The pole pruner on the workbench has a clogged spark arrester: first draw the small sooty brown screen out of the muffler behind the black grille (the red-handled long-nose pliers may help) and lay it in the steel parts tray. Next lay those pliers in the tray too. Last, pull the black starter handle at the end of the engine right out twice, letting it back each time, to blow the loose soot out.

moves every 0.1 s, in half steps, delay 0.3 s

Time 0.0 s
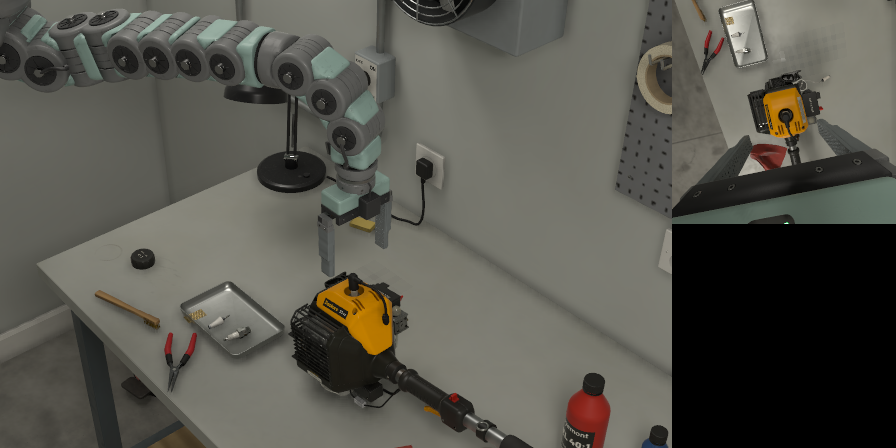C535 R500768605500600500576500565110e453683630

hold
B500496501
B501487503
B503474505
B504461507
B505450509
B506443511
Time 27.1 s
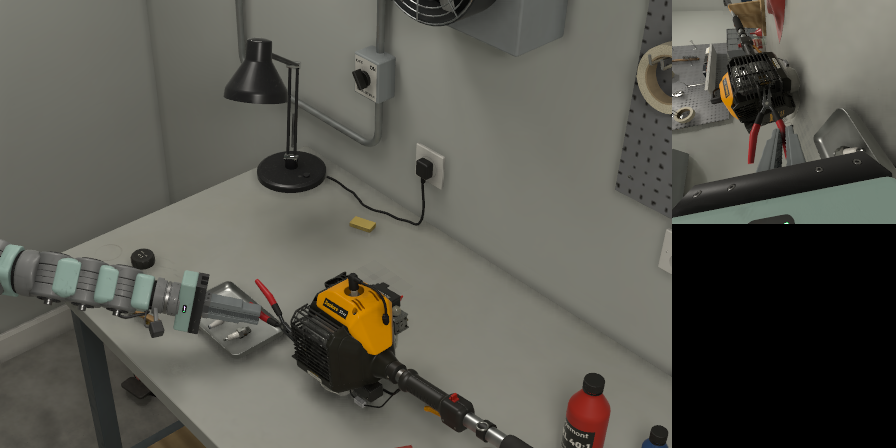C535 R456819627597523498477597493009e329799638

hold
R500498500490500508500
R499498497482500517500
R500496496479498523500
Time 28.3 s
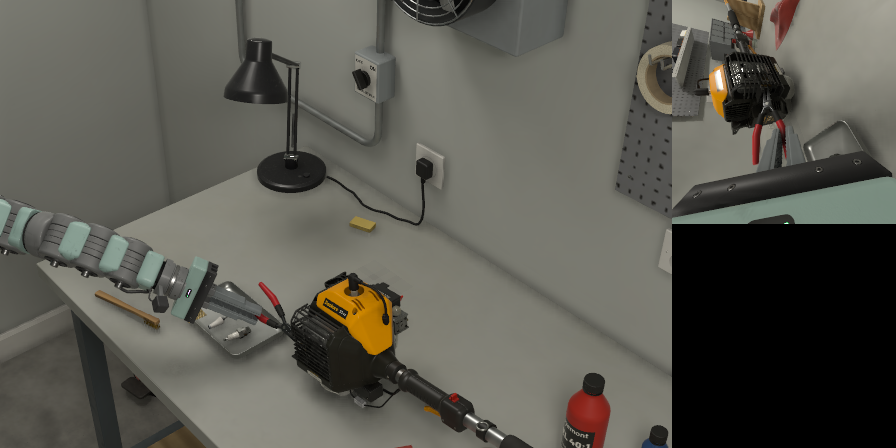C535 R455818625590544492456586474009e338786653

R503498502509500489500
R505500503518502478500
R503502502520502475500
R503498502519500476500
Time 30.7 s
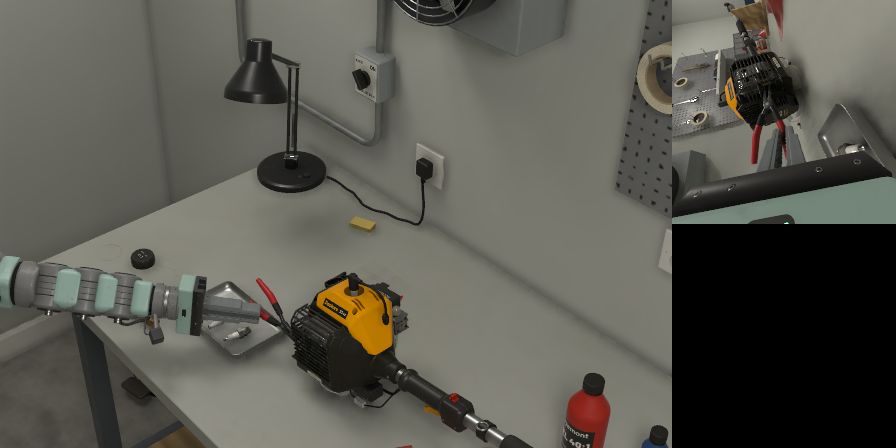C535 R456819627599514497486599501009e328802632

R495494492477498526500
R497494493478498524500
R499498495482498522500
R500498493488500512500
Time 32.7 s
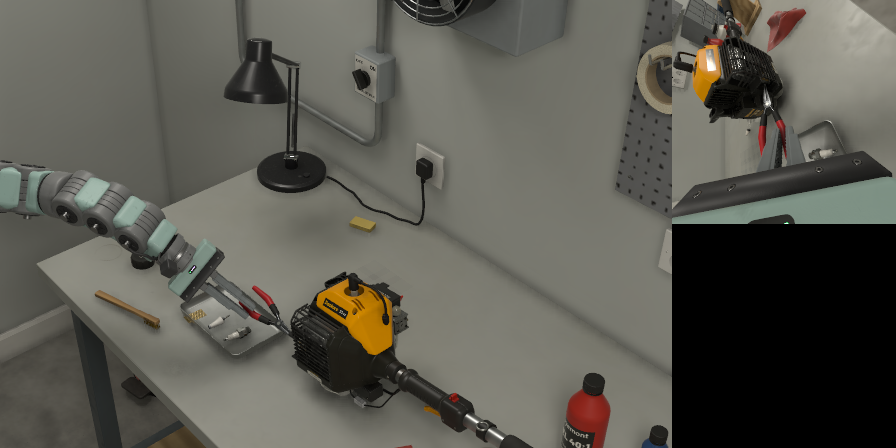C535 R451817627574565481435560454009e345772664

R501492498476498528500
R500494500476498528500
R500492500476498528500
R500492500476498528500
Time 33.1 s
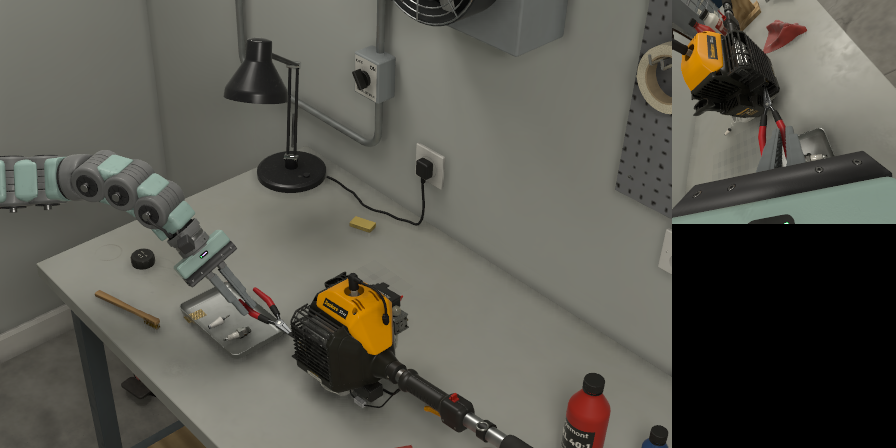C535 R451816627562573471427540445009e353768666

R502494501476496528500
R500492500476496528500
R502494501479498527500
R502492501482498522500
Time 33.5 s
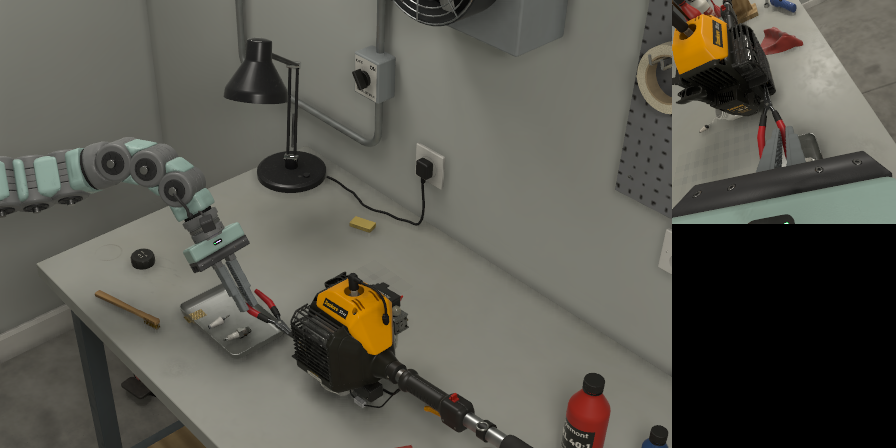C535 R451815627544578456422510438009e363767667

R500498500495500509500
R499500502507500492500
R498502499514500485500
R498504499515502483500
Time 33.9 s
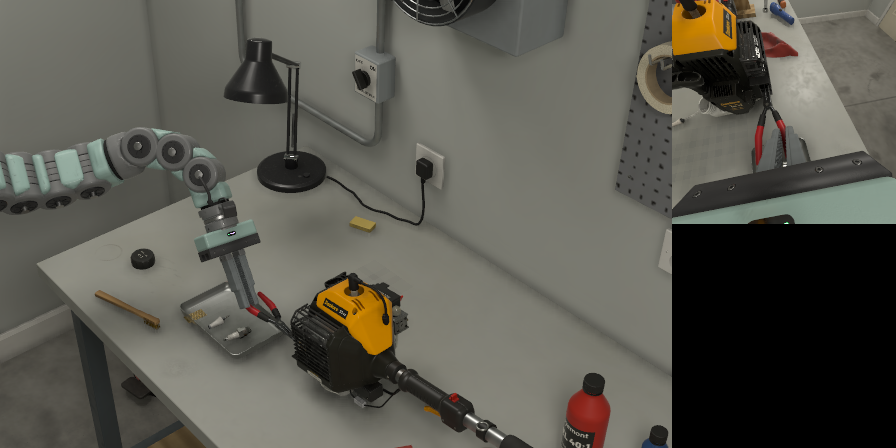C535 R451813627531578445423487437009e373764668

R498506499513502482500
R501502498513502482500
R500502500512502484500
R499504502511502486500
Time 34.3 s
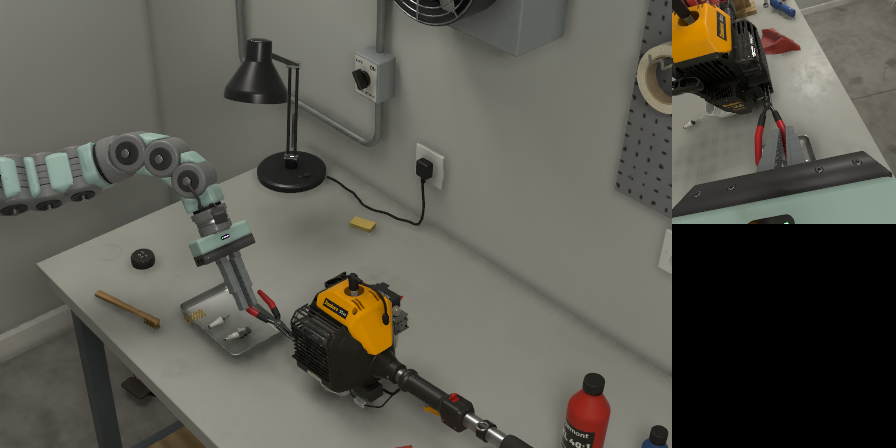C535 R450814627539579453422501437009e369765667

R500502500506500490500
R501498498503500495500
hold
hold
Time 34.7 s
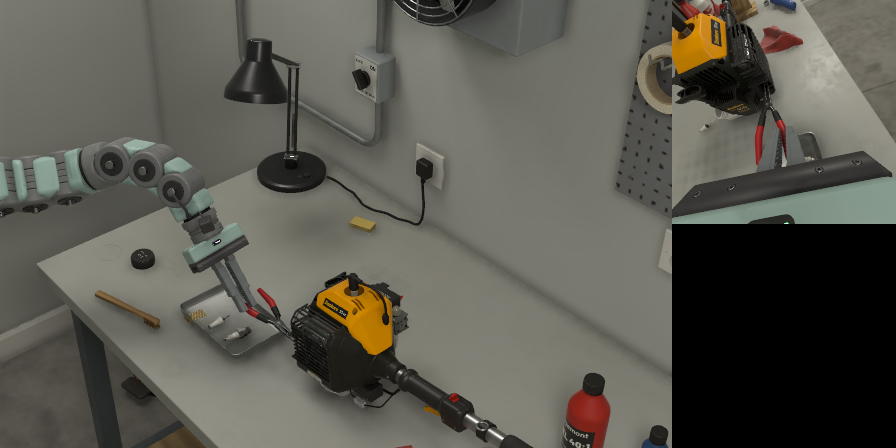C535 R450815627547578460422515439009e363767667

hold
hold
R500500500
hold
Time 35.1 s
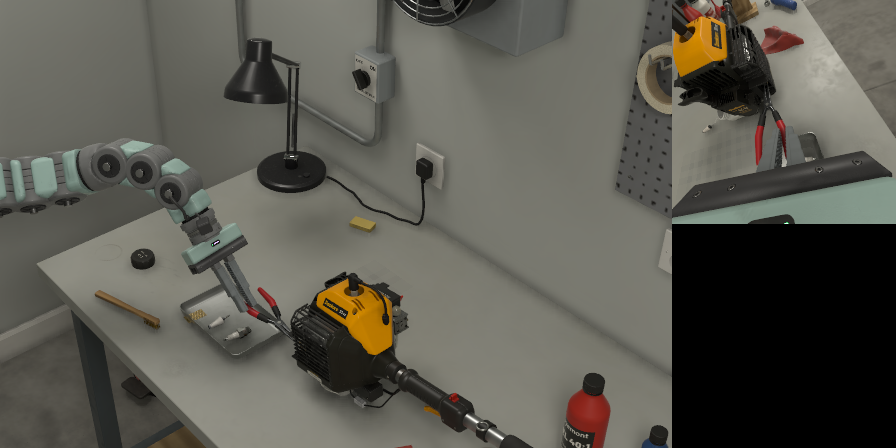C535 R451815627548578460423517439009e362767667

hold
R502500497
R506500494
R507498492
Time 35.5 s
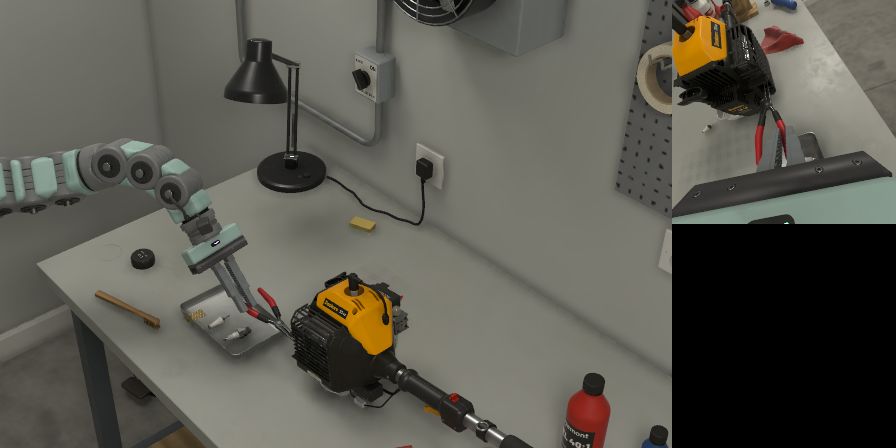C535 R451815627548578460422516439009e362767667

R507496492
R507496492
R507498492
R507498492
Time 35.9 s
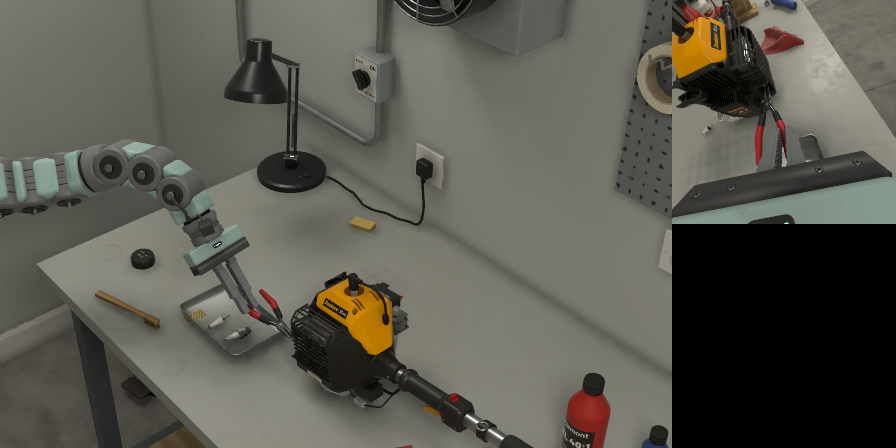C535 R452815626548578460422516439009e363767666

hold
R504498498
hold
hold
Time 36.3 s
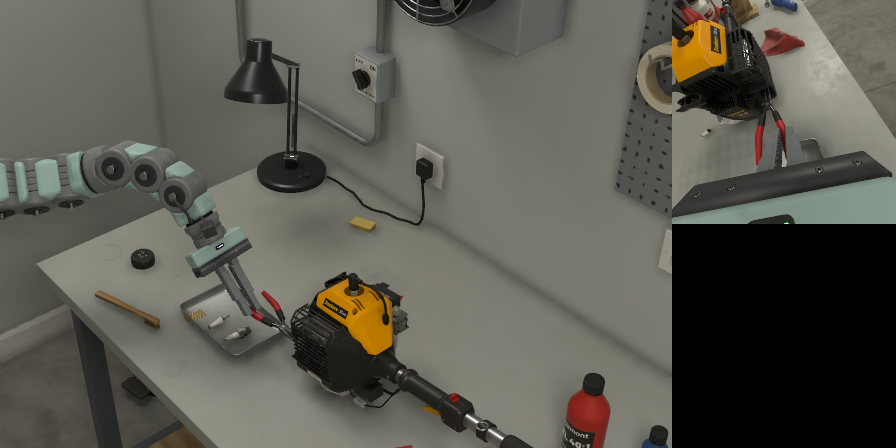C535 R453815624548578460422516439009e364767665

hold
R499502502510500487500
R499504502520502475500e463502503
R498508499525504471500
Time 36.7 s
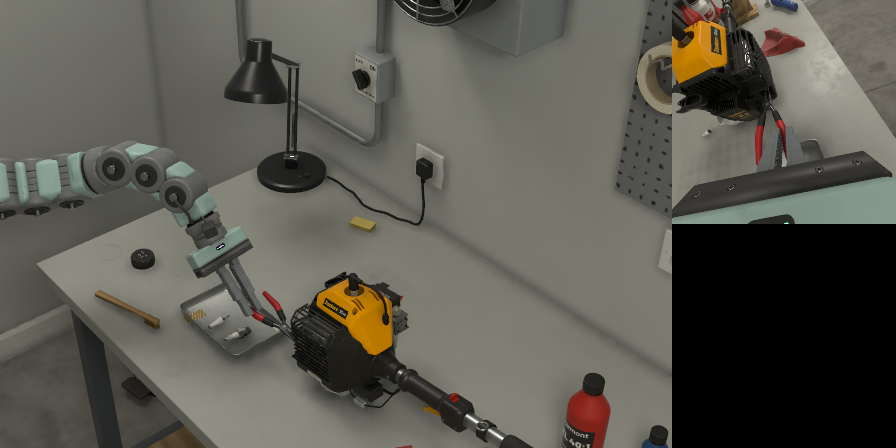C535 R453815624548578460422516439009e364767664

R501506503525502471500
R500504500523502470500
R499506502523504470500
R501506503526504469500e458534484
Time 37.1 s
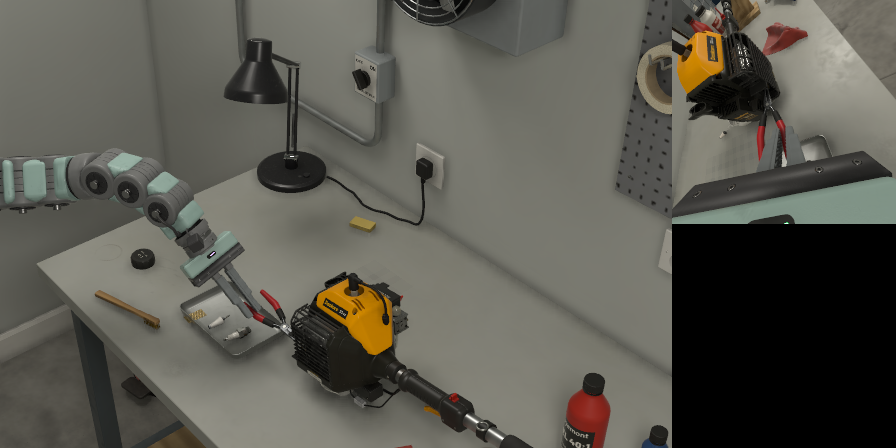C535 R453816624560574471426538444009e358767665

R502504504526502469500
R503504502525502471500
R502504504525504471500
R503502502523504470500e458558465
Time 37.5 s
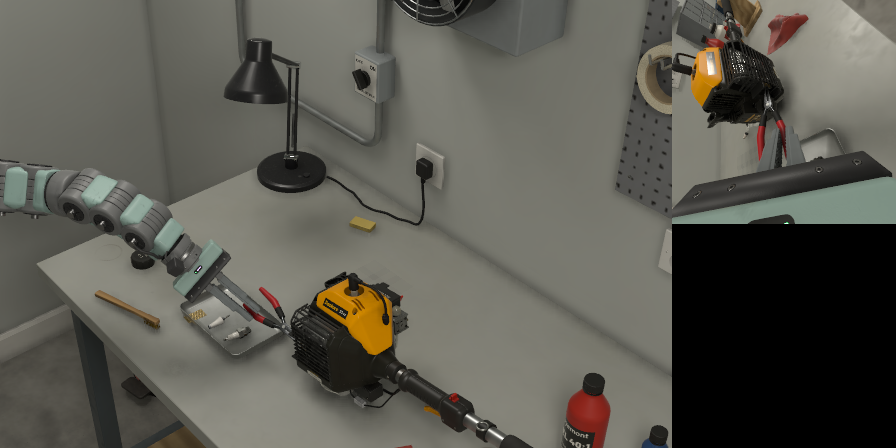C535 R453817625573565481435560454009e349771663

R501504503522502471500
R500504504519500476500
R501502505517500480500
R500502507513500487500
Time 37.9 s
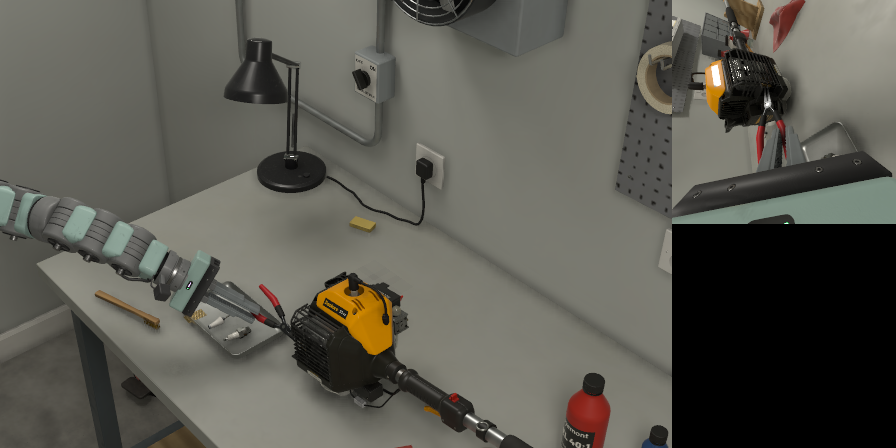C535 R454818625586551489449580468009e341781658

R498504508508500491500
R496502507
R493502508
R493502508499500502500
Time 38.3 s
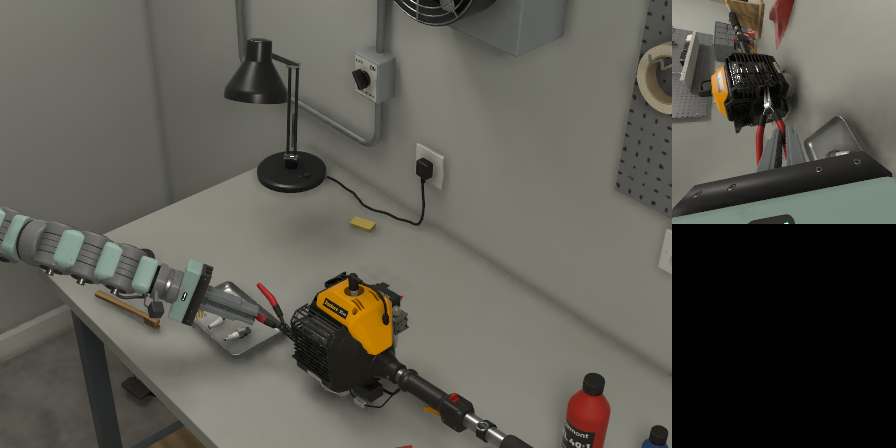C535 R454819626592538494461590479009e335789651

R491504506498500503500
R492504505498500503500
R492502502498500503500
hold
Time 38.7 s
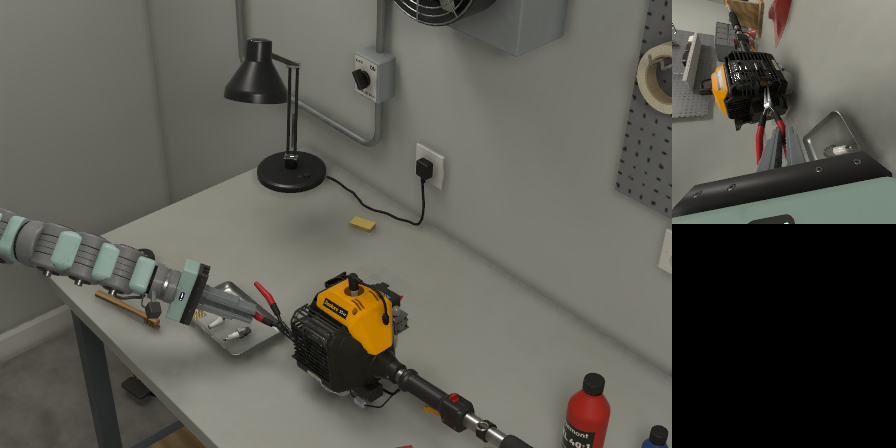C535 R453819627593537494462590479009e332790651

hold
R500500500
hold
hold
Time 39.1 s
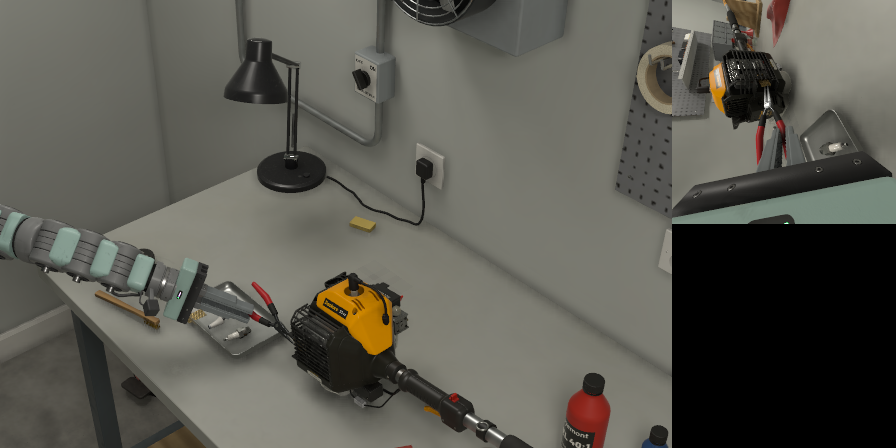C535 R451819628592540494460589478009e332789653

R499498502495500504500
R497498501490500508500
R498496499486498515500
R498496496482498522500
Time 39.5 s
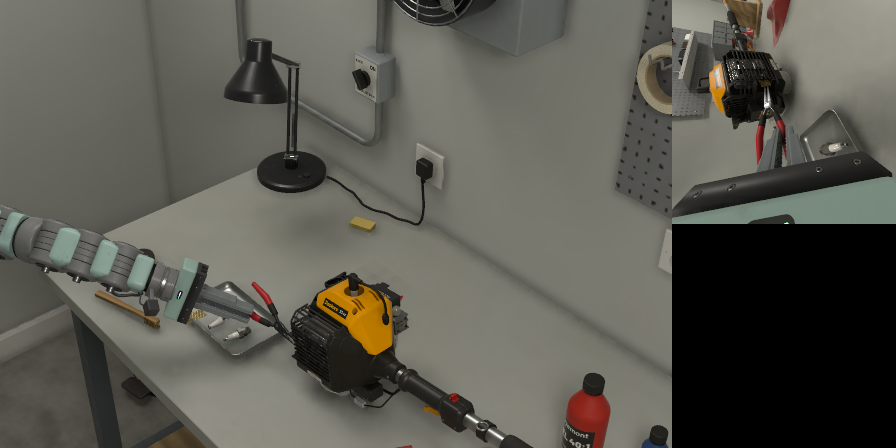C535 R451820628592540494460589478009e332789653

R498494496477498526500
R498494496476498528500
R499494497475498529500
R499492497475498529500
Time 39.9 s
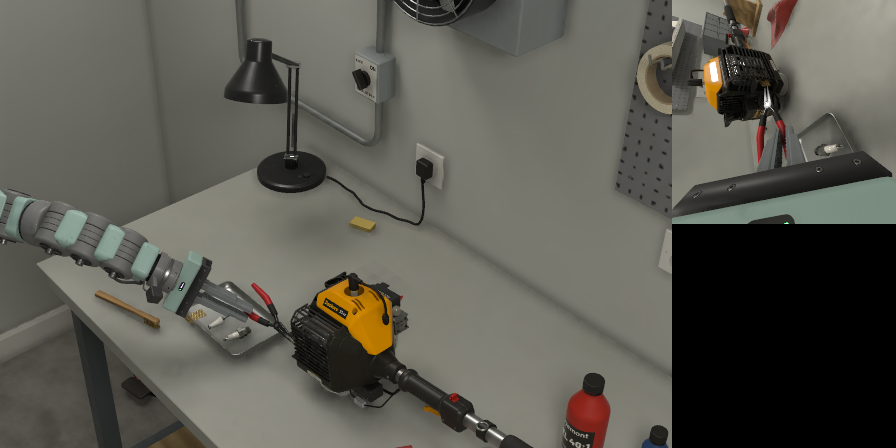C535 R451819628587549491451582469009e336783658

R498494499475498529500
R499492497476498528500e538476514
R499494497476496528500e539482509
R499492497476496528500
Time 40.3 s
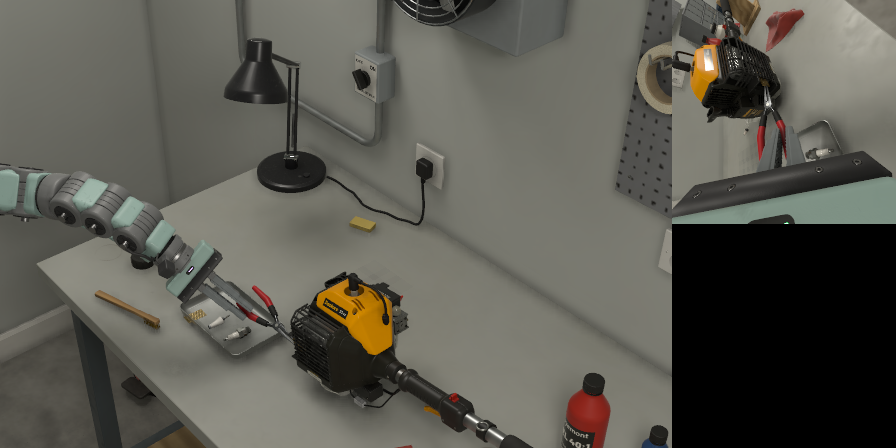C535 R450818627573565481435560454009e344774664

R499490497477498526500
R498492499478498524500
R499496502482498522500
R498496503486498515500
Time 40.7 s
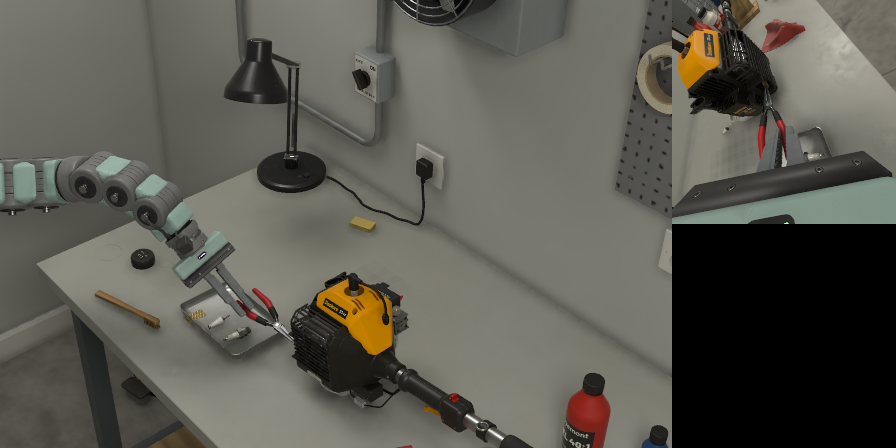C535 R450817627561574471427539444009e352770666

R494496506492500509500
R486502512497500505500
R474506519
R461510521497500501500
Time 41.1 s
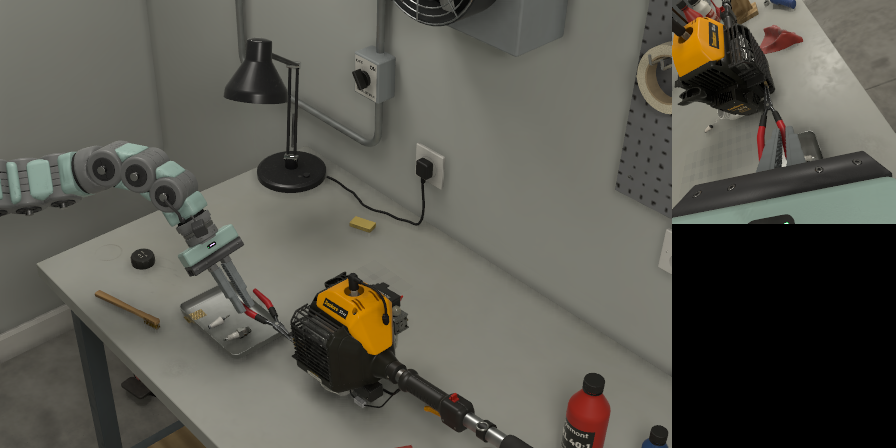C535 R449815627549578461423518439009e359768667

R446518500
R436522471496500500500e437516504
R427526451494500499500
R423528449494500499500
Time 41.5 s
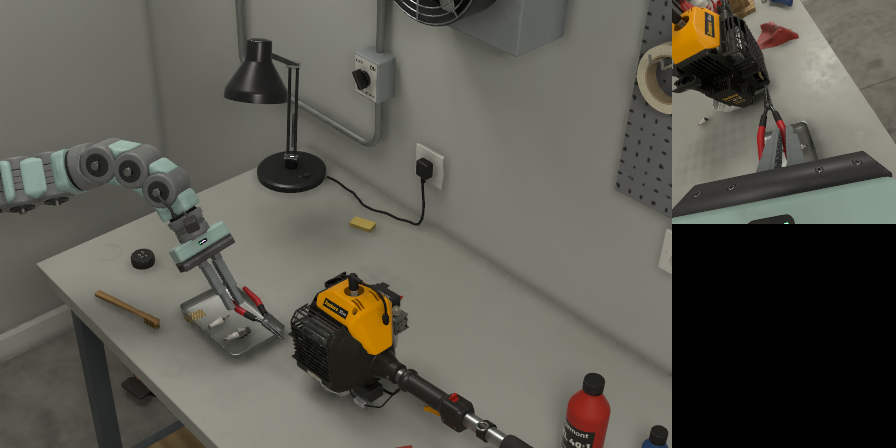C535 R443817631548578460423516439009e355769670

R429530448494500499500
R435532453494500499500
R452534467496500500500e457518490
R472536481e475514494
